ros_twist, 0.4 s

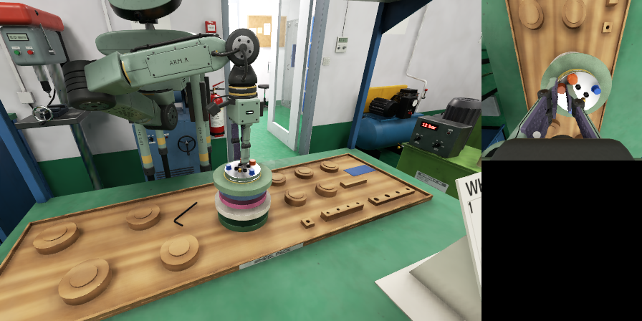R 588 309 175, 1 0 -100, 95 30 0, 14. Base. Camera 1096 278 418, -89 4 -45, 6 100 -1

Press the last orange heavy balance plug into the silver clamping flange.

twist: {linear: {x: 0.003, y: -0.002, z: 0.005}, angular: {x: 0.00, y: 0.00, z: 0.00}}
gripper: {position: 0.029}
cmd_vel: {linear: {x: 0.000, y: 0.000}, angular: {z: 0.000}}
